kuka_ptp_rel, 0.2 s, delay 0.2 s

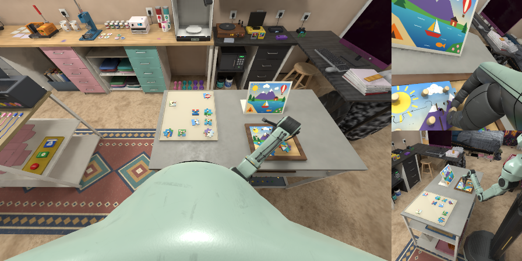R joints 50 27 91 1 -80 -3, 524 -498 47, 0 0 -100, 69 -72 0, 1, tips 20 41 149, 22 69 151, 8 52 90, -14 48 80. Torso joints 586. Base. Head 0 57. Camera 99 -18 754, 54 1 -84, 0 -100 -1

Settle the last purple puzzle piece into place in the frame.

PTP_REL {A1 0.00, A2 0.10, A3 0.12, A4 0.00, A5 -0.21, A6 0.00}
GRIP(0.0)
SET_thumb({thumb_x 0.9, thumb_y 7.7, thumb_z -3.2})
SET_index({index_x 1.3, index_y -7.3, index_z -3.1})
SET_middle({middle_x 0.1, middle_y -0.2, middle_z -3.4})
SET_ring({ring_x 0.1, ring_y -0.8, ring_z -2.8})
